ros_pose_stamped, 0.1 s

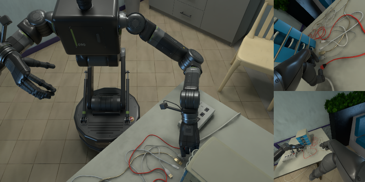R 460 -55 338, -20 75 -63, 97 25 -1, 96, tips 15 -12 123, 21 106 124, 4 106 125, -13 107 122, -28 104 102. L 561 431 19, 4 19 -98, -98 22 0, 14, tips 17 -26 106, 17 -68 108, 6 -43 74, -10 -40 66, -21 -39 60. Camera 942 224 826, -65 1 -76, 1 100 0
right_pose: {position: {x: 0.4602, y: -0.0549, z: 0.3379}, orientation: {x: -0.556, y: -0.710, z: -0.261, w: 0.344}}
right_gripper: {position: 0.0960}
right_thumb: {thumb_x: 0.0149, thumb_y: -0.0119, thumb_z: 0.1231}
right_index: {index_x: 0.0211, index_y: 0.1056, index_z: 0.1242}
right_middle: {middle_x: 0.0039, middle_y: 0.1062, middle_z: 0.1253}
right_ring: {ring_x: -0.0126, ring_y: 0.1067, ring_z: 0.1216}
right_little: {little_x: -0.0281, little_y: 0.1043, little_z: 0.1022}
left_pose: {position: {x: 0.5608, y: 0.4307, z: 0.0194}, orientation: {x: -0.623, y: 0.777, z: 0.059, w: 0.075}}
left_gripper: {position: 0.0140}
left_thumb: {thumb_x: 0.0169, thumb_y: -0.0263, thumb_z: 0.1060}
left_index: {index_x: 0.0171, index_y: -0.0676, index_z: 0.1079}
left_middle: {middle_x: 0.0060, middle_y: -0.0431, middle_z: 0.0737}
left_ring: {ring_x: -0.0097, ring_y: -0.0401, ring_z: 0.0660}
left_little: {little_x: -0.0215, little_y: -0.0392, little_z: 0.0596}

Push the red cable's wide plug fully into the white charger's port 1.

right_pose: {position: {x: 0.4603, y: -0.0548, z: 0.3379}, orientation: {x: -0.555, y: -0.710, z: -0.262, w: 0.344}}
left_pose: {position: {x: 0.5612, y: 0.4314, z: 0.0050}, orientation: {x: -0.620, y: 0.779, z: 0.059, w: 0.075}}
left_gripper: {position: 0.0142}
left_thumb: {thumb_x: 0.0168, thumb_y: -0.0260, thumb_z: 0.1061}
left_index: {index_x: 0.0169, index_y: -0.0675, index_z: 0.1072}
left_middle: {middle_x: 0.0060, middle_y: -0.0431, middle_z: 0.0738}
left_ring: {ring_x: -0.0098, ring_y: -0.0402, ring_z: 0.0653}
left_little: {little_x: -0.0213, little_y: -0.0392, little_z: 0.0597}
